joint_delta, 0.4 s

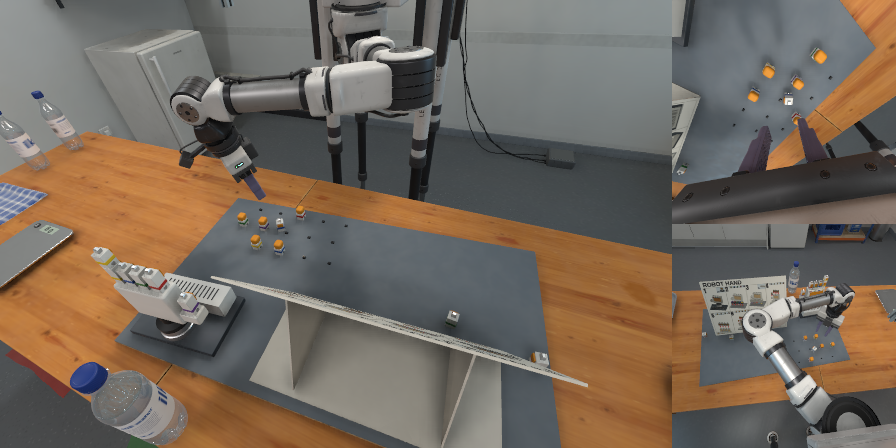R joints -38 98 90 112 -106 -98 -38, 631 -110 173, -20 14 -97, -60 -80 0, 38. Torso joints 612. Base. Camera 1057 318 591, -63 -34 -70, -41 91 -8

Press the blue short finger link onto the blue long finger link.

R494449583575611543603500 T497 B500500500
